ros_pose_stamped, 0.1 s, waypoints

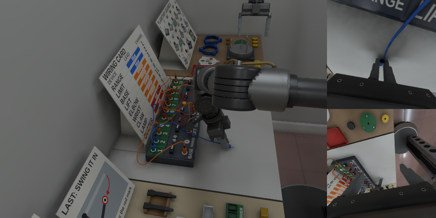R 381 -392 244, 0 42 -91, -100 0 0, 100. L 457 68 21, -38 -1 -92, 3 -100 0, 12. Base. Camera 469 762 739, 23 -75 -63, -97 -23 -8
right_pose: {position: {x: 0.3807, y: -0.3917, z: 0.2440}, orientation: {x: -0.691, y: 0.689, z: 0.154, w: 0.153}}
right_gripper: {position: 0.0999}
left_pose: {position: {x: 0.4574, y: 0.0680, z: 0.0208}, orientation: {x: 0.981, y: 0.016, z: -0.194, w: 0.003}}
left_gripper: {position: 0.0119}
base: {forward: 0.0000, left: 0.0000, turn_left: 0.000}

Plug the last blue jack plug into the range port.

right_pose: {position: {x: 0.3810, y: -0.3920, z: 0.2435}, orientation: {x: -0.696, y: 0.686, z: 0.152, w: 0.149}}
left_pose: {position: {x: 0.4577, y: 0.0687, z: 0.0211}, orientation: {x: 0.982, y: 0.010, z: -0.191, w: 0.003}}
left_gripper: {position: 0.0005}
base: {forward: 0.0001, left: 0.0000, turn_left: -0.001}
